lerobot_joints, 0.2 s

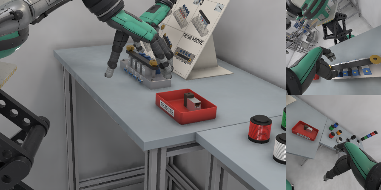R joints 85 73 -65 142 -115 80 -121, 410 -170 187, 0 0 -100, 99 17 0, 96, tips 15 -12 123, 21 106 124, 4 106 125, -13 107 122, -28 104 102. L joints 112 62 -112 87 130 -96 -115, 438 306 114, 1 0 -100, 73 68 0, 38, tips 15 -20 124, 24 -73 125, 6 -73 125, -10 -41 66, -21 -39 60. Torso joints 220. Camera 410 -1021 466, 1 93 -36, 100 -1 2
{"right_j1.pos": 85.0, "right_j2.pos": 73.2, "right_j3.pos": -65.5, "right_j4.pos": 142.1, "right_j5.pos": -115.0, "right_j6.pos": 80.2, "right_j7.pos": -121.2, "right_grip.pos": 100, "right_thumb_x.pos": 14.9, "right_thumb_y.pos": -12.0, "right_thumb_z.pos": 123.1, "right_index_x.pos": 21.1, "right_index_y.pos": 105.6, "right_index_z.pos": 124.2, "right_middle_x.pos": 3.9, "right_middle_y.pos": 106.3, "right_middle_z.pos": 125.3, "right_ring_x.pos": -12.5, "right_ring_y.pos": 106.7, "right_ring_z.pos": 121.6, "right_little_x.pos": -28.2, "right_little_y.pos": 104.4, "right_little_z.pos": 102.2, "left_j1.pos": 111.9, "left_j2.pos": 62.0, "left_j3.pos": -111.6, "left_j4.pos": 86.8, "left_j5.pos": 130.2, "left_j6.pos": -95.9, "left_j7.pos": -115.3, "left_grip.pos": 40, "left_thumb_x.pos": 15.0, "left_thumb_y.pos": -20.1, "left_thumb_z.pos": 124.3, "left_index_x.pos": 23.8, "left_index_y.pos": -73.5, "left_index_z.pos": 125.0, "left_middle_x.pos": 6.4, "left_middle_y.pos": -73.4, "left_middle_z.pos": 124.9, "left_ring_x.pos": -9.7, "left_ring_y.pos": -40.7, "left_ring_z.pos": 66.0, "left_little_x.pos": -21.5, "left_little_y.pos": -39.2, "left_little_z.pos": 59.7, "t1.pos": 219.6}

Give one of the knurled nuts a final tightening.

{"right_j1.pos": 85.0, "right_j2.pos": 73.2, "right_j3.pos": -65.5, "right_j4.pos": 142.1, "right_j5.pos": -115.1, "right_j6.pos": 80.2, "right_j7.pos": -121.2, "right_grip.pos": 100, "right_thumb_x.pos": 14.9, "right_thumb_y.pos": -12.0, "right_thumb_z.pos": 123.1, "right_index_x.pos": 21.1, "right_index_y.pos": 105.6, "right_index_z.pos": 124.3, "right_middle_x.pos": 3.9, "right_middle_y.pos": 106.3, "right_middle_z.pos": 125.3, "right_ring_x.pos": -12.6, "right_ring_y.pos": 106.7, "right_ring_z.pos": 121.6, "right_little_x.pos": -28.2, "right_little_y.pos": 104.3, "right_little_z.pos": 102.2, "left_j1.pos": 112.3, "left_j2.pos": 67.8, "left_j3.pos": -111.3, "left_j4.pos": 89.1, "left_j5.pos": 130.2, "left_j6.pos": -93.2, "left_j7.pos": -109.3, "left_grip.pos": 40, "left_thumb_x.pos": 15.2, "left_thumb_y.pos": -20.1, "left_thumb_z.pos": 124.3, "left_index_x.pos": 23.7, "left_index_y.pos": -73.4, "left_index_z.pos": 125.0, "left_middle_x.pos": 6.3, "left_middle_y.pos": -74.2, "left_middle_z.pos": 124.9, "left_ring_x.pos": -9.7, "left_ring_y.pos": -40.6, "left_ring_z.pos": 65.6, "left_little_x.pos": -21.3, "left_little_y.pos": -39.2, "left_little_z.pos": 59.8, "t1.pos": 219.6}
